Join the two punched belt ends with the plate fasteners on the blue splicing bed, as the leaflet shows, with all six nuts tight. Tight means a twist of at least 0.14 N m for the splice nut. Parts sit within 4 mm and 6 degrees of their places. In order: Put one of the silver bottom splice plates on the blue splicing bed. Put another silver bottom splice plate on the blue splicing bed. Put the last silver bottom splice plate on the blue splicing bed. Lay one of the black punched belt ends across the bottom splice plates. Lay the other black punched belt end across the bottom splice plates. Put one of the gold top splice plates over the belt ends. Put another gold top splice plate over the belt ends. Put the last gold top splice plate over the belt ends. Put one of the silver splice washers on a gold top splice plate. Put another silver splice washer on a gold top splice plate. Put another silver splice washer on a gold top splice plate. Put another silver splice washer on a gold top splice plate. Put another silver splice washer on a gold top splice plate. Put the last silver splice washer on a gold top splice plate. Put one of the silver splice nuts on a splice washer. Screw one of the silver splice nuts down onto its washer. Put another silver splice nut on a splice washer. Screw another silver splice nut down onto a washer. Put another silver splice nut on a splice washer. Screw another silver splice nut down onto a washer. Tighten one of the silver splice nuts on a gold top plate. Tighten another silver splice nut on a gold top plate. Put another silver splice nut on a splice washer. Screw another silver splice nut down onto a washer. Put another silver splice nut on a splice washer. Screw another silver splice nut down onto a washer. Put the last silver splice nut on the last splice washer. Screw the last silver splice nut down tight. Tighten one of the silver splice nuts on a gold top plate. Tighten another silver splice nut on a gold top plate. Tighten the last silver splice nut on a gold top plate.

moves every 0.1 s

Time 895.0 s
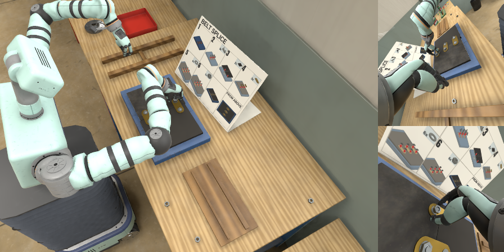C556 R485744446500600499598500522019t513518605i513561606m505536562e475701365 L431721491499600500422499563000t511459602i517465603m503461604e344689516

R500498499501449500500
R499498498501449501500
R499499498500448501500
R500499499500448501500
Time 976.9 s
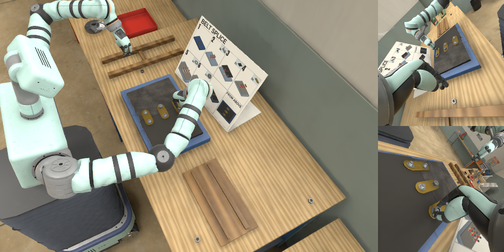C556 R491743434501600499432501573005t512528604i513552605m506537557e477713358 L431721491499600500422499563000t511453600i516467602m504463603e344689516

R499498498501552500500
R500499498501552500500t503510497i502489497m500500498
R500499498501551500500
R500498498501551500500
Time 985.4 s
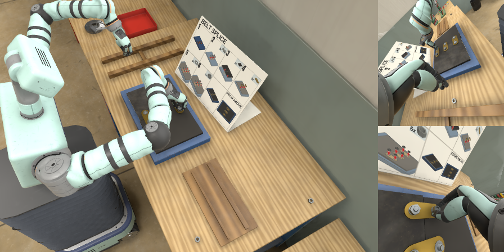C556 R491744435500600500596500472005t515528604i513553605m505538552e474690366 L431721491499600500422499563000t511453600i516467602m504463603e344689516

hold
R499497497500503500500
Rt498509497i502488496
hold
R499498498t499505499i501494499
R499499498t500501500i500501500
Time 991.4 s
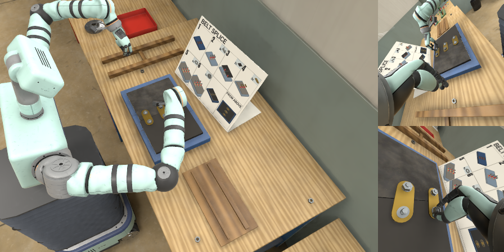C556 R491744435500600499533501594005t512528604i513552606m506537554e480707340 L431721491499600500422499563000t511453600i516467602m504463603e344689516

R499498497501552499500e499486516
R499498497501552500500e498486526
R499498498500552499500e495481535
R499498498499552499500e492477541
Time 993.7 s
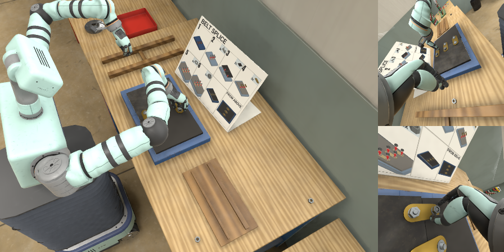C556 R491744435500600500594500467019t514518604i513561606m506537559e472688368 L431721491499600500422499563000t511453600i516467602m504463603e344689516

hold
R499499498500494500500
R499499498500482500500
R500499498500469500500
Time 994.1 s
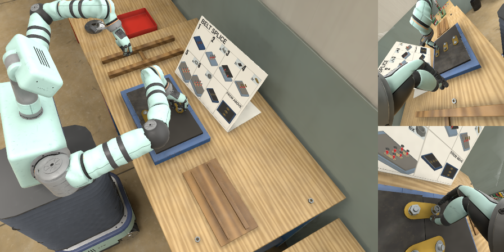C556 R491744435500600500598500480019t513518604i513562606m506537562e474689365 L431721491499600500422499563000t511453600i516467602m504463603e344689516

R500499498500457501500
R500498498500451501500
R500498498501449500500
R499499499501448500500
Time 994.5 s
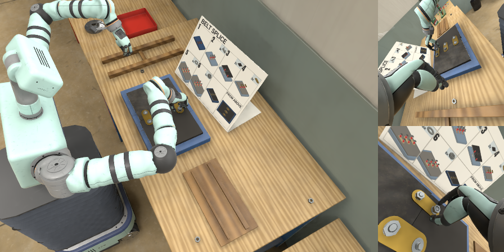C556 R491744435500600499588501548019t513518604i513562606m506537562e479700349 L431721490499600500422499563000t511453600i516467602m504463603e344689516

R499499499501448500500
R500499499501449500500
R500499499501449500500
R500498499500448501500m500500501
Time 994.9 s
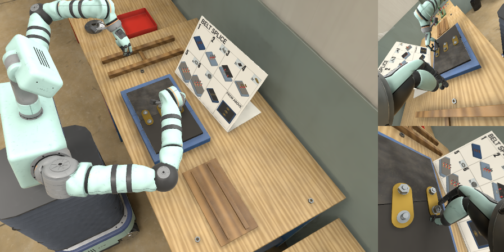C556 R491744435501600499537501593019t513518604i513562606m506537562e480708339 L431721491499600500422499563000t511453600i516467602m504463603e344689516

R500498499500448501500
R499498499501449501500
R499498500501449501500
R499498500500448501500
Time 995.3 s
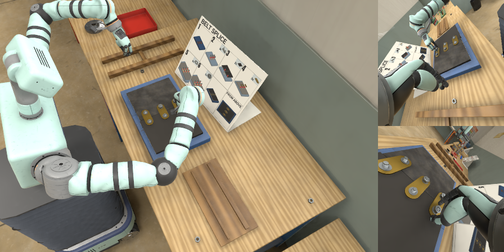C556 R491744434501600500451500587019t513518604i513562606m506537563e479712349 L431721490499600500422499563000t511453600i516467602m504463603e344689516

R499498499500448501500
R498498499500454500500
R498498499499463499500
R498498498499476499500
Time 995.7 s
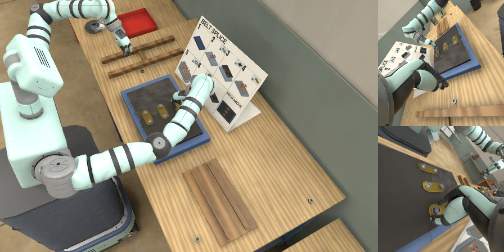C556 R491744435499600501407499536019t513518604i513562606m506537563e473707370 L431721491499600500422499563000t511453600i516467602m504463603e344689516

R498498498499490499500
hold
hold
hold
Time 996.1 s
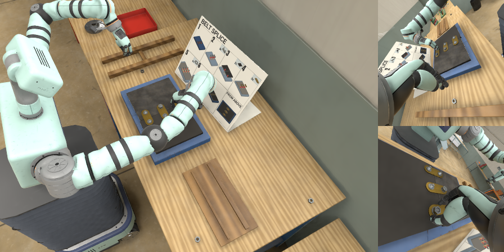C556 R491744435500600500404500528019t513518604i513562606m506537563e471706374 L431721490499600500422499563000t511453600i516467602m504463603e344689516

Rt500505500i500493500
hold
Ri500493499
Rt500504500i500493499
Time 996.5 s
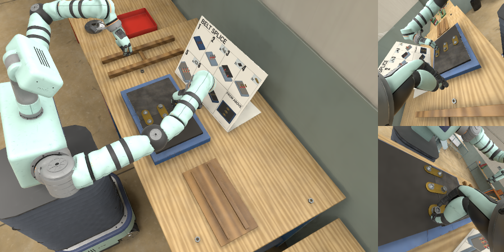C556 R491744435500600500404500528011t513522604i513555606m506537563e471706374 L431721491499600500422499563000t511453600i516467602m504463603e344689516

Rt499504500i500494500
Ri500498500
Rt500504500i500501500
Rt500501500i500496499
Rt500505499i501491498m500500499
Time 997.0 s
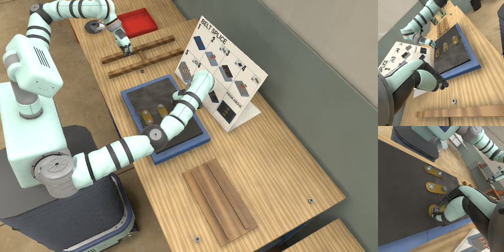C556 R491744435500600500404500528006t513526605i513552606m506537563e471706374 L431721491499600500422499563000t511453600i516467602m504463603e344689516

Rt501508497i502487496m500500497
Rt501510497i502486496
Rm500500497
R499499497500506500500i502488496m500500497e503507495
R500499497500518500500e509515480
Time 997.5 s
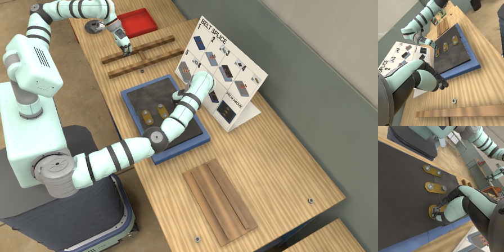C556 R491744435500600499406500535005t512526604i513551606m506537558e472707372 L431721491499600500422499563000t511453600i516467602m504463603e344689516

R500498498501531500500t501510497m500500497e514519466
R500498497501543500500
R500499497501550500500
R500499498501551500500m500500498
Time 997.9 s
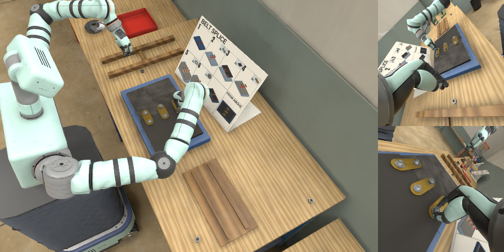C556 R491744435501600499448501585005t511527604i513552606m506537556e478715353 L431721491499600500422499563000t511453600i516467602m504463603e344689516

R500499498501552500500
R500499498501552500500
R500499498501551500500t503509498m500500498
R500498498501551500500e502488493
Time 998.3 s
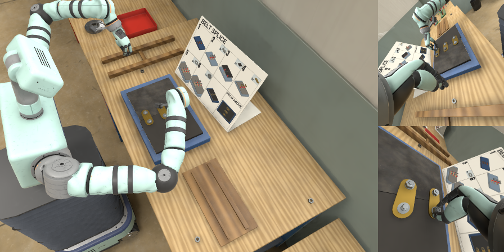C556 R491744435500600499523501597005t512527604i513552606m506537554e480712340 L431721491499600500422499563000t511453600i516467602m504463603e344689516

R500498497501552500500e501487505
R499498498501552499500
R499498498500552499500
R499499498500552499500
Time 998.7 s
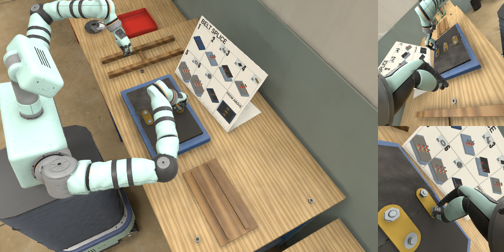C556 R491744435499600500580501560005t514528604i513552606m506537553e480705346 L431721491499600500422499563000t511453600i516467602m504463603e344689516

R499498498500552499500
R499498498500552499500e489470543
R499498498499547499500e486469541
R499498498499537499500
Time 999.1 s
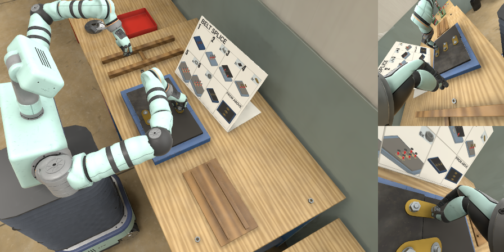C556 R491744435500600500598500482005t514527604i513552606m506537553e476693363 L431721491499600500422499563000t511453600i516467602m504463603e344689516

R499498498500524499500t499508497m500501500
R499498498500511500500
hold
hold
hold
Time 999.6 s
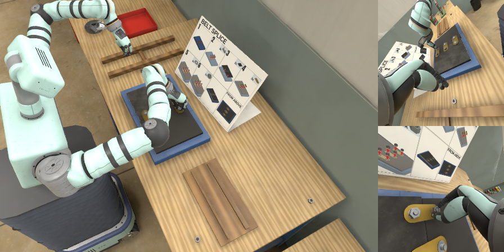C556 R491744435500600500594500467006t514526604i513551606m506538553e473689368 L431721491499600500422499563000t511453600i516467602m504463603e344689516

Rt500505499i501494498
Rt500500501i500499500
Rt500499500i500501500
Rt500498500i500501500
R499499498t500498499i500502499
Rt500497500i500502500
Rt500493500i500509500m500499503
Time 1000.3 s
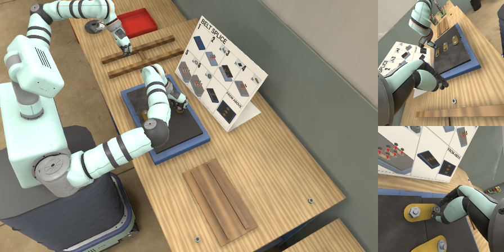C556 R491744435500600500594500467009t514524604i513554605m506538553e473690368 L431721491499600500422499563000t511453600i516467602m504463603e344689516

Ri500508500m500500505
Ri500505500
Rt499498500m499500505
Rm499499504
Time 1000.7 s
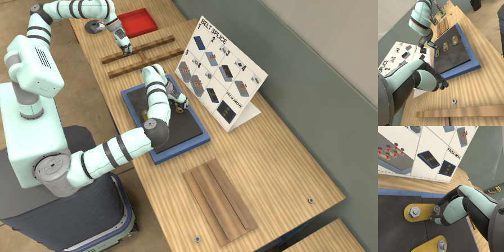C556 R491744435500600500594500467019t513518604i513561606m506538558e473690368 L431721491499600500422499563000t511453600i516467602m504463603e344689516

Rm500499504
R499498499500493500500m500500502
R499498498500482500500
R499499497500469500500m500500501
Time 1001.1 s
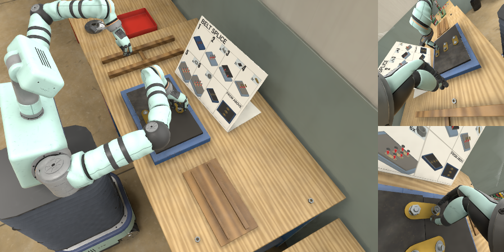C556 R491744435500600500598500480019t513517604i513561606m505537562e475691365 L431721491499600500422499563000t511453600i516467602m504463603e344689516

R499499498500457500500
R500499498501451500500
R500499498501449500500
R500499499500449500500
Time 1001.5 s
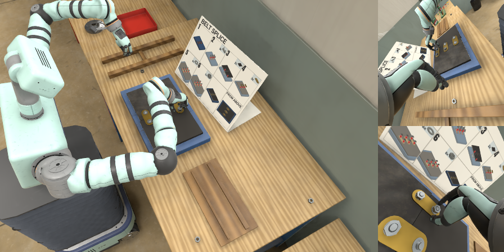C556 R491744435500600499592500539019t513517604i513561606m505537562e480703349 L431721490499600500422499563000t511453600i516467602m504463603e344689516

R500498499500448500500
R500499498501448501500
R500499498501449501500
R500499499501449501500
